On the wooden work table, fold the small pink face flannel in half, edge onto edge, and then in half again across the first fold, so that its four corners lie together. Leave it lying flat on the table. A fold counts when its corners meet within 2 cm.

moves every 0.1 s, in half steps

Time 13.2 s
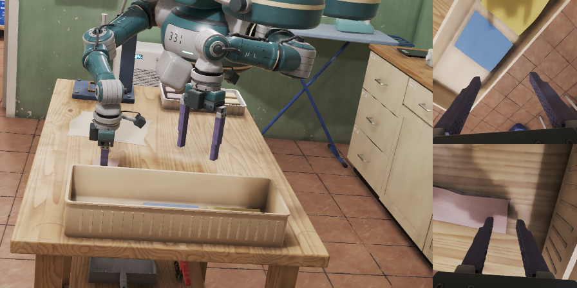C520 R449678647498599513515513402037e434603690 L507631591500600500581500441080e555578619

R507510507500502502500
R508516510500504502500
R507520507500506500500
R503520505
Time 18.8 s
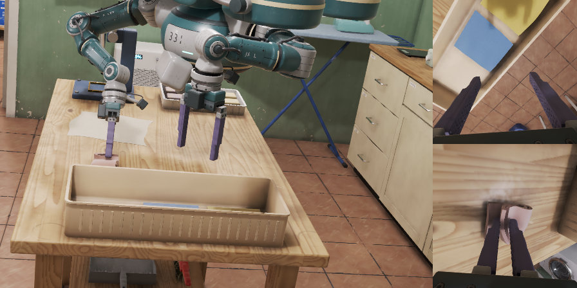C520 R448678679505586450510450414014e411606749 L507631591500600500581500441080e555578619

hold
hold
hold
hold
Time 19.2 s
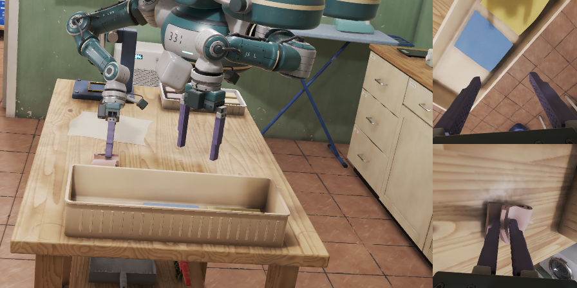C520 R448678679505586450510450414014e411606749 L507631591500600500581500441080e555578619

hold
hold
hold
hold
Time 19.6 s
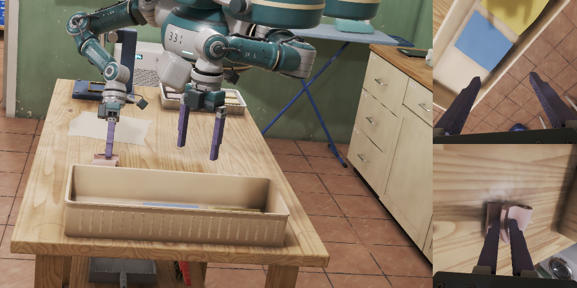C520 R448678679505586450510450414014e411606749 L507631591500600500581500441080e555578619

hold
hold
hold
hold
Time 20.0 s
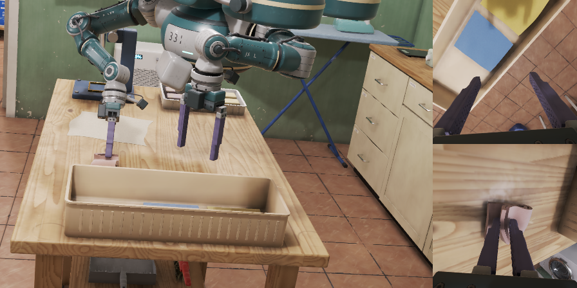C520 R448678679505586450510450414014e411606749 L507631591500600500581500441080e555578619

hold
hold
hold
hold
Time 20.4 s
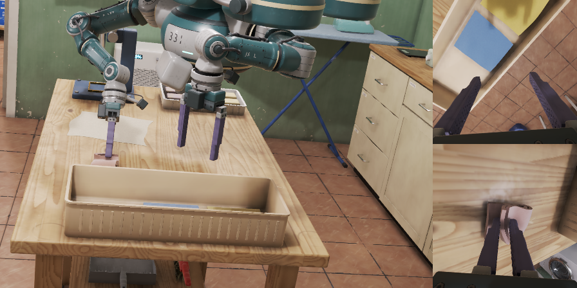C520 R448678679505586450510450414014e411606749 L507631591500600500581500441080e555578619

hold
hold
hold
hold
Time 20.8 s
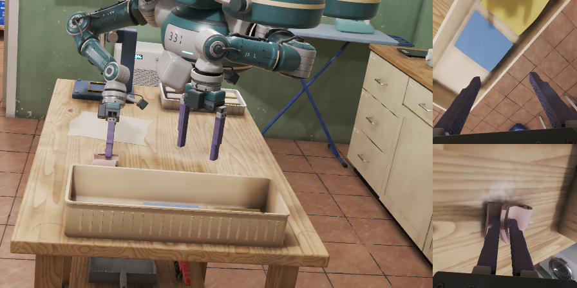C520 R448678679505586450510450414014e411606749 L507631591500600500581500441080e555578619

hold
hold
hold
hold
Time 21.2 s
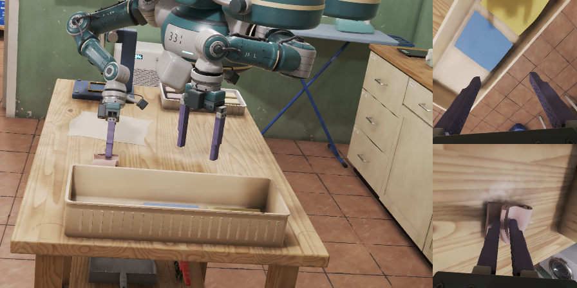C520 R448678679505586450510450414014e411606749 L507631591500600500581500441080e555578619

hold
hold
hold
hold
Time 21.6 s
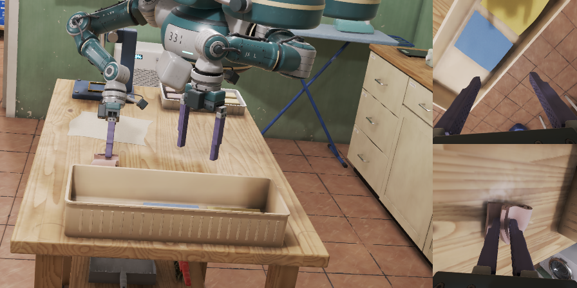C520 R448678679505586450510450414014e411606749 L507631591500600500581500441080e555578619

hold
hold
hold
hold
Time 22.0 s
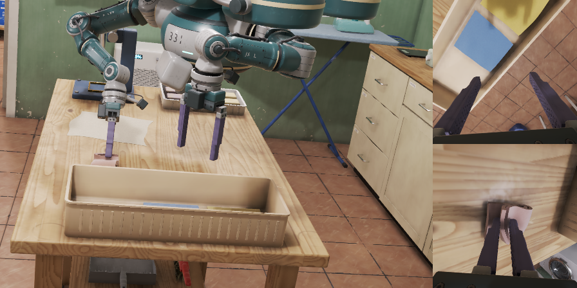C520 R448678679505586450510450414014e411606749 L507631591500600500581500441080e555578619

hold
hold
hold
hold
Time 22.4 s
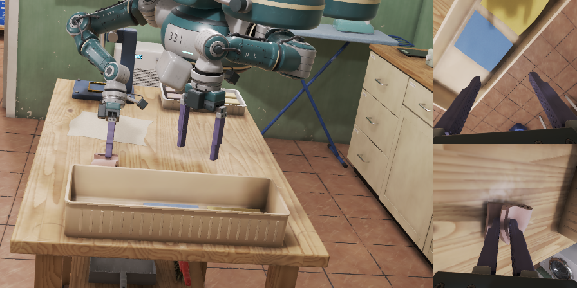C520 R448678679505586450510450414014e411606749 L507631591500600500581500441080e555578619

hold
hold
hold
hold
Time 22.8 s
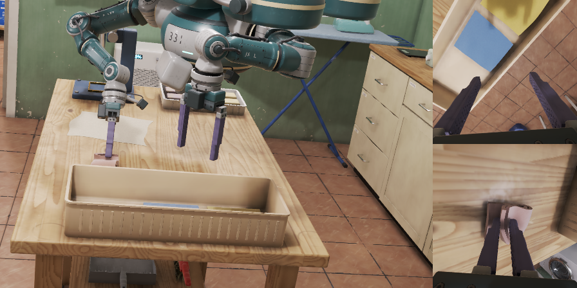C520 R448678679505586450510450414014e411606749 L507631591500600500581500441080e555578619

hold
hold
hold
R500504502510500500508
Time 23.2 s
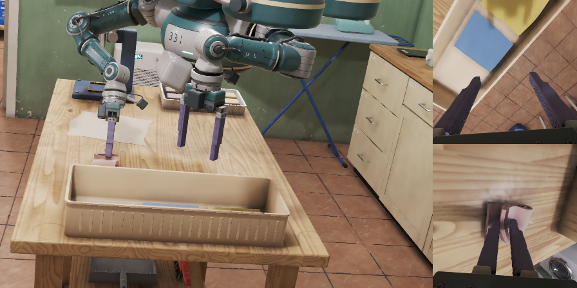C520 R448678679505587451510450414014e411606749 L507631591500600500581500441080e555578619

R497510505530498504500
R498514510546498505520
R499512516552498506500
R498508520554500507521
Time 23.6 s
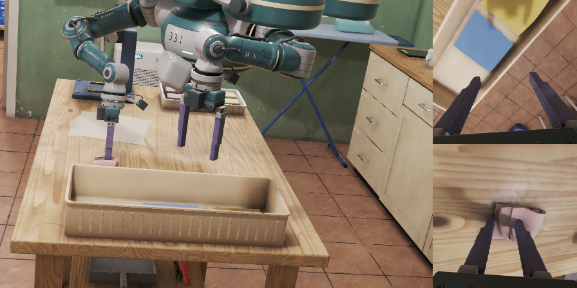C520 R447681681502597476512476404033e411607736 L507631591500600500581500441080e555578619

R498504520554500505500
R499502514544500505500
hold
R501500506
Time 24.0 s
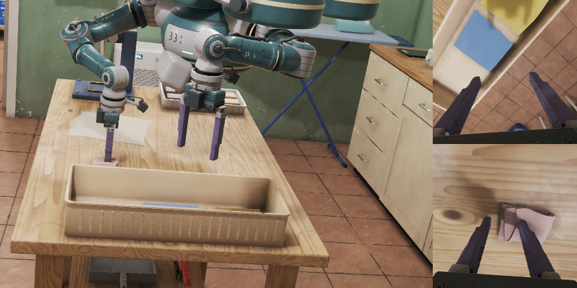C520 R447681683499600504513504401045e413608723 L507631591500600500581500441080e555578619

R501494506
R499482504
R500470502
R500464498500500500497
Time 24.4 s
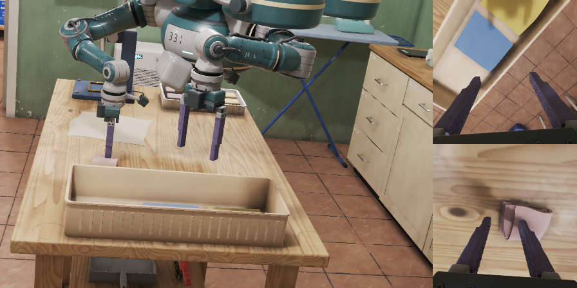C520 R447677684498600504513505401045e412606723 L507631591500600500581500441080e555578619

R502462492498500500500
R499466484496500499493
R495476473496500499500
R495488464496500499500
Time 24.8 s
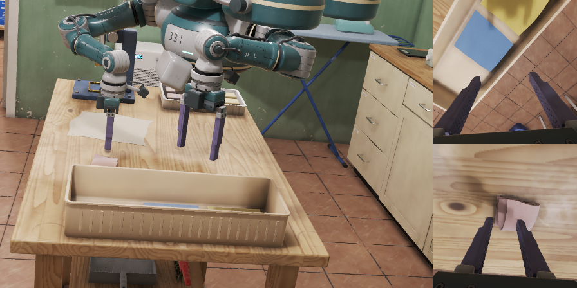C520 R446670680499600502513502401038e411603721 L507631591500600500581500441080e555578619

R499500463496500499500
R502506472496500499500
R501504484
R501500496498500500497
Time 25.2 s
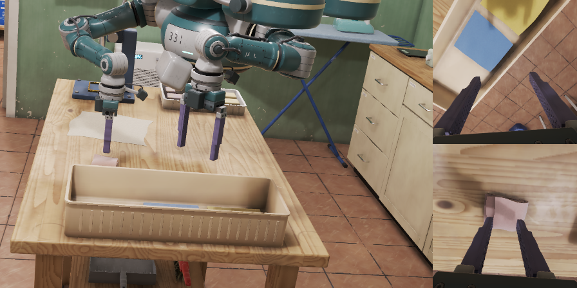C520 R446670675499600500513500401038e412604718 L507631591500600500581500441080e555578619

R500500500
hold
hold
hold
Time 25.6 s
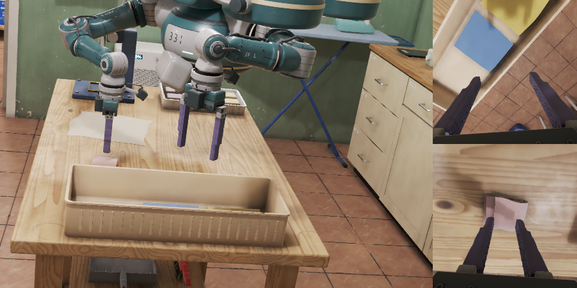C520 R447670675500600500513500401035e412604718 L507631591500600500581500441080e555578619

hold
hold
R513502509494500499507
R527504518488500498500
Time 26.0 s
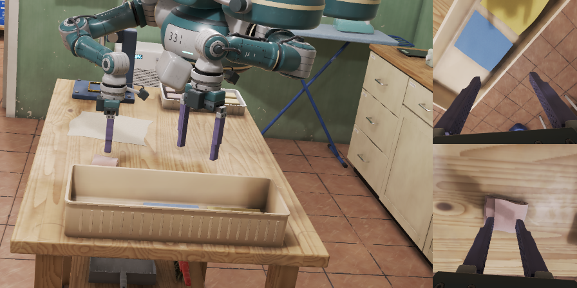C520 R448670676500600497513497401035e412604719 L507631591500600500581500441080e555578619

R533514521484500497500
R527524516484500497500
R516536511
R505544505496500499500
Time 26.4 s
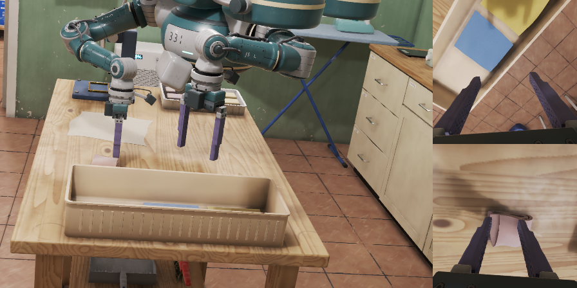C520 R453676679502599488513488402042e412608724 L507631591500600500581500441080e555578619

R500540500
R500530500500500500495
R500516502498500500500
R499506504496500499490
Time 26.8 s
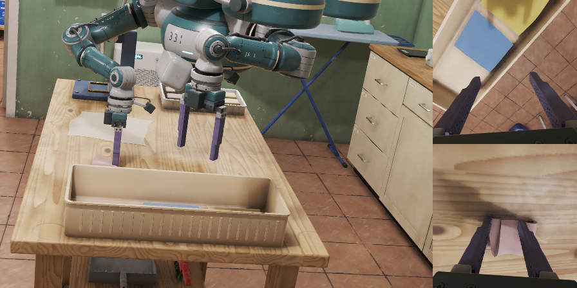C520 R453681679502599487513487402040e413610726 L507631591500600500581500441080e555578619

R498502508496500499500
R500502508494500499490
R500502508492500500500
R498502508492500500500
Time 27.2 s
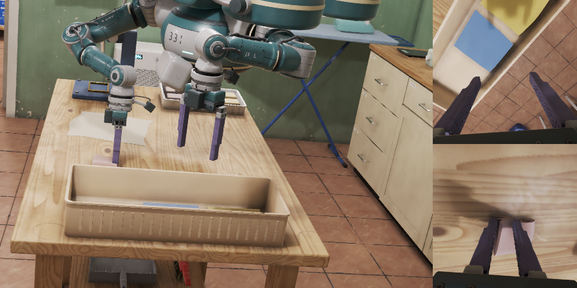C520 R453681680502598482513482402026e413610729 L507631591500600500581500441080e555578619

hold
hold
hold
R499492504510502500500
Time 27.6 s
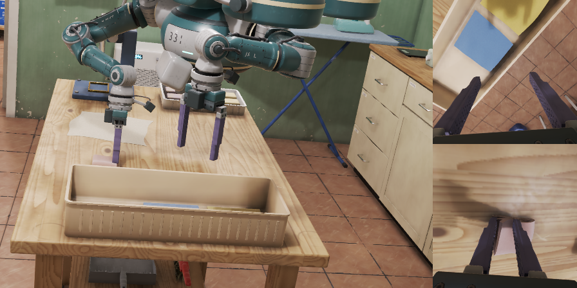C520 R452681681502598481513481403026e412610731 L507631591500600500581500441080e555578619

R499480504518502502504
R498468498516500501500
R493460493512500500509
R486460487512500502500
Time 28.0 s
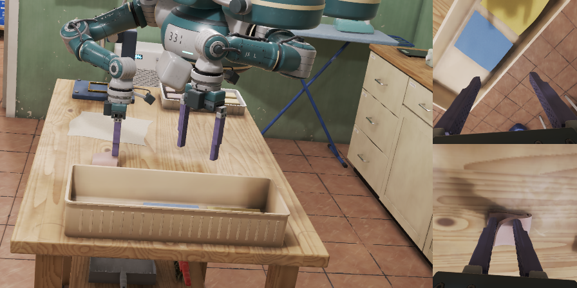C520 R452675681501600491512491401027e412608725 L507631591500600500581500441080e555578619

R479466482514500503509
R478478477512500500500
R480488478510500500500
R488496487
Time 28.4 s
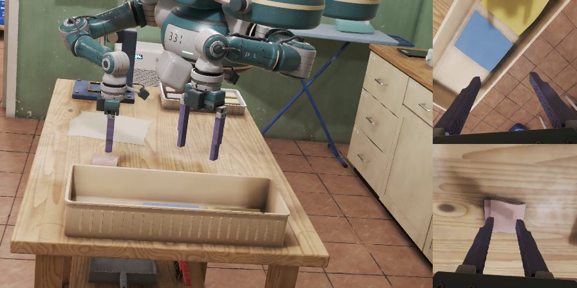C520 R448670676501600499512499401036e412604719 L507631591500600500581500441080e555578619

R495500495
hold
hold
R504502509494500501506
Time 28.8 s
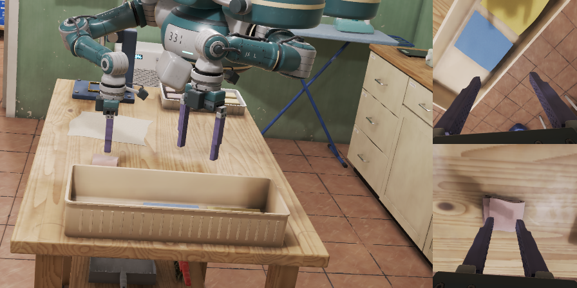C520 R447670676500600499512499401036e412604719 L507631591500600500581500441080e555578619

R509502518486500499500
R512504529478500498500
R514508531474500497500
R516516532472500496500
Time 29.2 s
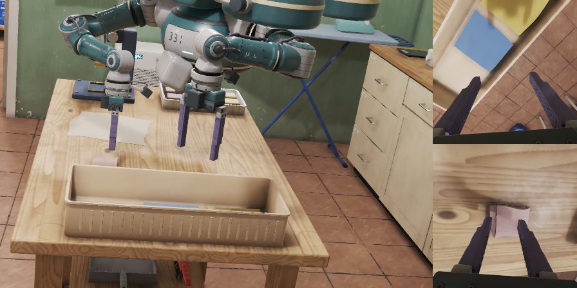C520 R450672682502599483512483402042e410605729 L507631591500600500581500441080e555578619

R515522526472500496500
R511526516474500497500
R507528507478500498500
R504528503
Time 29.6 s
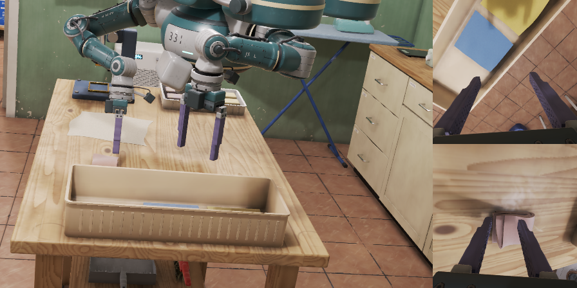C520 R452677685504594467512466407042e411607742 L507631591500600500581500441080e555578619

R502528500
R500522498
R498516498
hold
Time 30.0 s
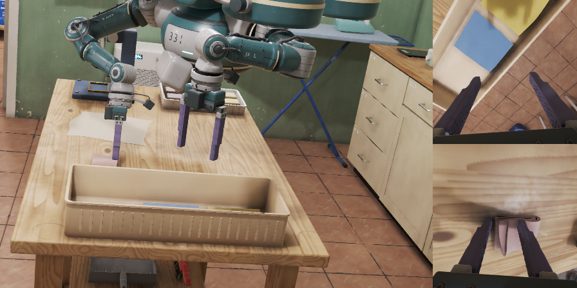C520 R452681684504594466512466407042e412609742 L507631591500600500581500441080e555578619

R500504500
hold
R500500500
R500500500498500500496
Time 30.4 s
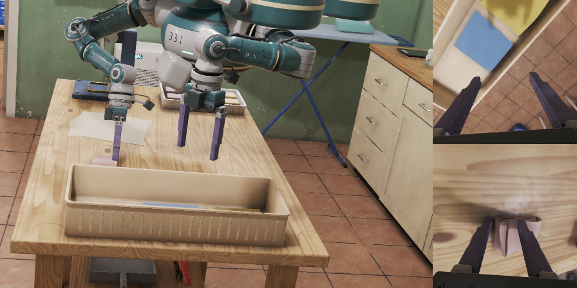C520 R452681684504594466512466407042e412609742 L507631591500600500581500441080e555578619

R500500500496500499500
R500500502496500499492
R500500502494500501500
R502500502490500498490
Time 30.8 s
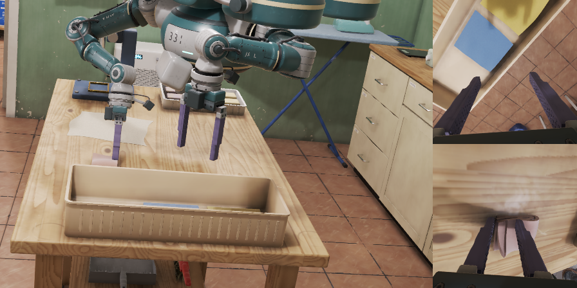C520 R452681685504592462512462408031e412609744 L507631591500600500581500441080e555578619

R506500501488500498500e513510537
R499500504490500498500e524520552
R497502505494500501500e518514540
Re507504518
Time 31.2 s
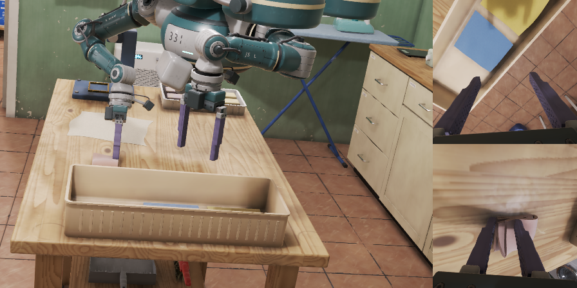C520 R452682686505590457511457411030e415611753 L507631591500600500581500441080e555578619

hold
hold
R500496502506500501506
R499492504512500500500
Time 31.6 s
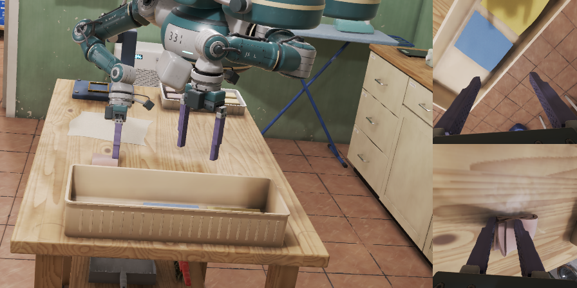C520 R452681686504591459512459410030e415612752 L507631591500600500581500441080e555578619

R499482504520500502500
R500474502526500503500
R493464493530500504500
R487460483532500504500
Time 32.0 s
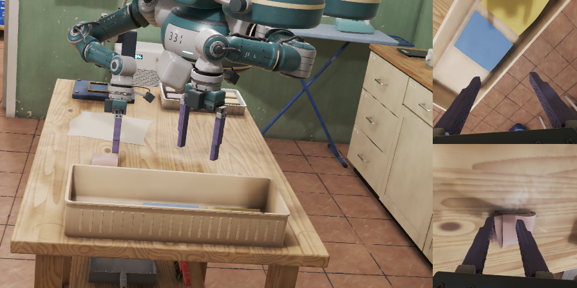C520 R451675685502597477512477404036e414612743 L507631591500600500581500441080e555578619

R481464472534500503500
R480472465534500503500
R482484468526500503500
R485494474518500502500
